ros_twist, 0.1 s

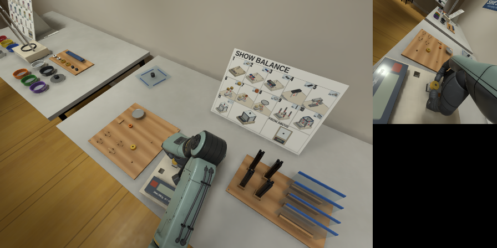R 479 334 52, -1 -1 -100, -9 100 -1, 14, tips 22 33 129, 24 79 131, 8 53 89, -13 49 79. Base. Camera 347 68 661, 34 50 -79, 80 -60 -3

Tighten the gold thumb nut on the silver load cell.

twist: {linear: {x: 0.000, y: 0.000, z: 0.000}, angular: {x: 0.00, y: 0.00, z: 0.00}}
gripper: {position: 0.012}
thumb: {thumb_x: -0.053, thumb_y: 0.015, thumb_z: 0.000}
index: {index_x: 0.049, index_y: -0.026, index_z: 0.000}
middle: {middle_x: 0.000, middle_y: 0.000, middle_z: 0.000}
ring: {ring_x: 0.000, ring_y: 0.000, ring_z: 0.000}
cmd_vel: {linear: {x: 0.000, y: 0.000}, angular: {z: 0.00}}
